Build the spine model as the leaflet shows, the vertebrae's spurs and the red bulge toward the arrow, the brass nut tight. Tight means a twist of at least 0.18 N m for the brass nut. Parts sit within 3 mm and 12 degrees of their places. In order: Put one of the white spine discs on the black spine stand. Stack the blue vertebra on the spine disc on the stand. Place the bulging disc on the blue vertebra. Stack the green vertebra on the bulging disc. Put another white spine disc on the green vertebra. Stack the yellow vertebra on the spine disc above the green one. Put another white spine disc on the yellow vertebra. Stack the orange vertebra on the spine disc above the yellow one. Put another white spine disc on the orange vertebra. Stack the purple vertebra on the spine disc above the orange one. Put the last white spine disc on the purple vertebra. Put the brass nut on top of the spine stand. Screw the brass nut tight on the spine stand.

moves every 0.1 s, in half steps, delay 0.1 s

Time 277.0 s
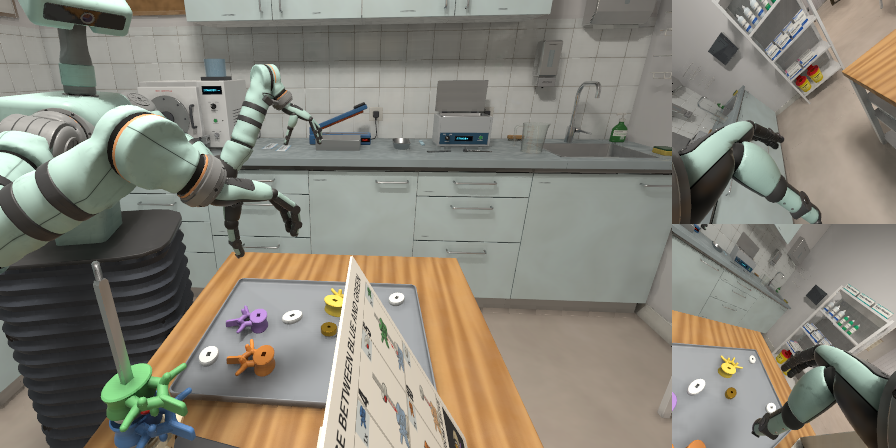C522 R479560377516597520586476544068t513499605i518579605m503580606e388553343 L476550538500600500402500482081t513510603i518411604m503410605e418567514

R550542562515518503500
R552542561514518502500
R552544561512520503500e550536529
R552544561512522503500e552544535
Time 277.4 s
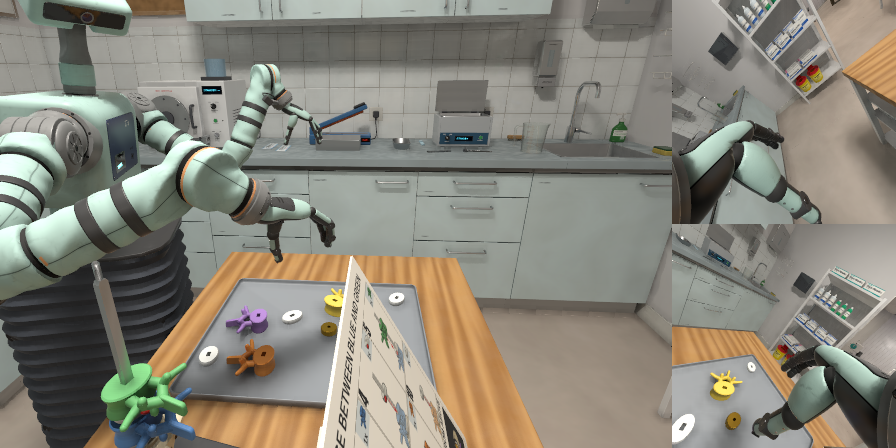C522 R490570390516594529593476529068t513499605i518579605m503580606e398558347 L476550538500600500402500482081t513510603i518411604m503410605e418567514

R554544560512522503500e552546541
R554546557512524503500
R554546554511526504500
R555546551509528505500
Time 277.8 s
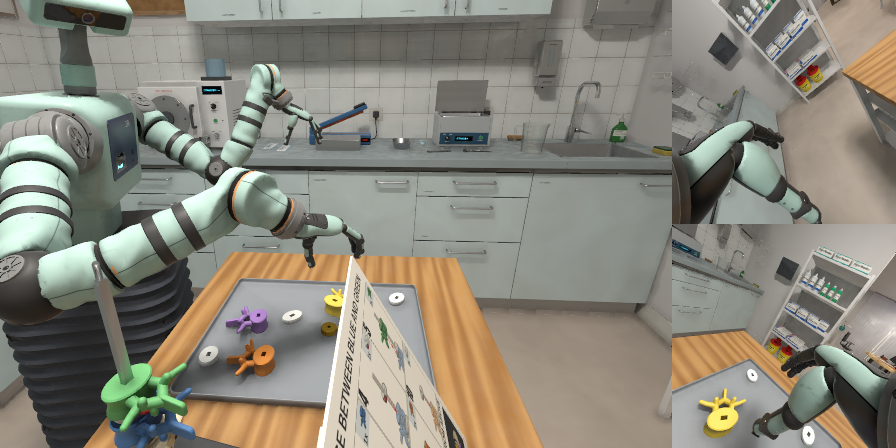C522 R503581402518592535597478510068t513499605i518579605m503580606e409567357 L476550538500600500402500482081t513510603i518411604m503410605e418567514

R554546547508530507500
R552542541506532508500
R548538533505532509500
R544536527503530510500
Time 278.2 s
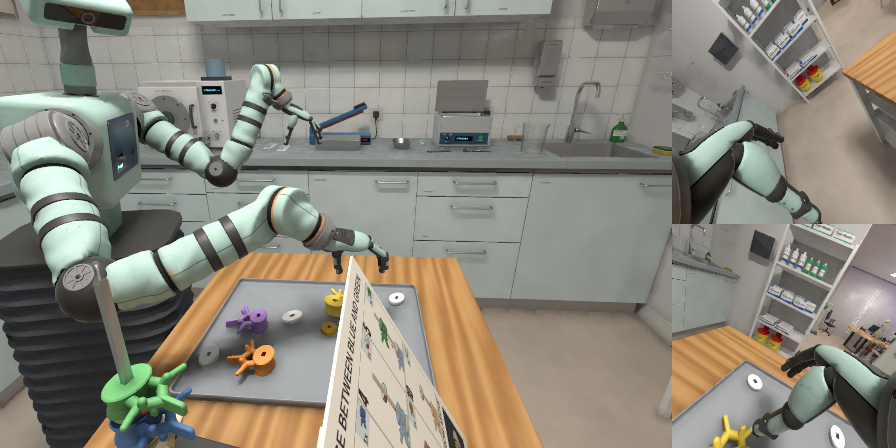C522 R515591411520591537598485486068t513499605i518579605m503580606e419573369 L476550538500600500402500482081t513510603i518411604m503410605e418567514

R541534524503530510500
R541534524504530512500
R540534525504530512500
R536530523503526510500
